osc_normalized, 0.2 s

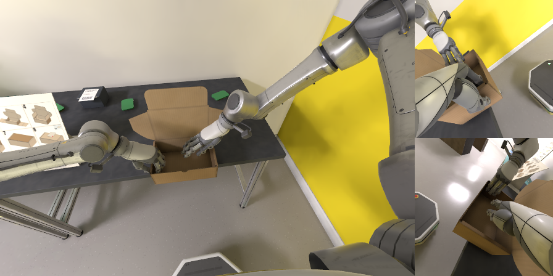R 512 -91 931, 0 -10 -99, 4 99 -10, 39, tips 30 105 101, 29 155 105, 5 165 111, -19 157 105. L 480 140 904, 0 -6 -100, 3 100 -6, 4, tips 17 -40 133, 26 -60 135, 7 -61 135, -11 -62 130. Base. Camera 134 -11 1451, 66 -10 -75, -15 -99 0

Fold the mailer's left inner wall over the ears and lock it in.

[0.040, 0.094, 0.039, 0.204, -0.007, -0.020, 0.24, 0.000, 0.000, 0.000, 0.000, 0.000, 0.000, 0.000, 0.000, 0.000, 0.000, 0.000, 0.000, -0.001, -0.002, 0.001, 0.000, 0.000, 0.000, 1.00, 0.000, 0.007, 0.003, 0.000, 0.000, 0.000, 0.000, 0.000, 0.000, 0.000, 0.000, 0.000, 0.000, 0.000, 0.000]
